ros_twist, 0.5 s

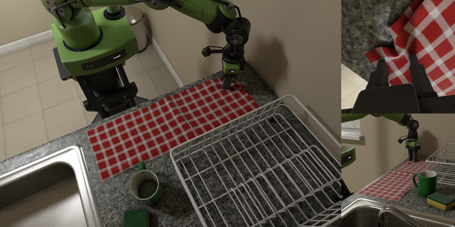R 379 428 929, 4 -2 -100, 86 -50 4, 35. Camera 772 44 1598, -47 17 -87, 43 90 -5

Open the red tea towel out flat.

twist: {linear: {x: 0.011, y: -0.006, z: -0.003}, angular: {x: 0.00, y: 0.00, z: 0.00}}
gripper: {position: 0.027}
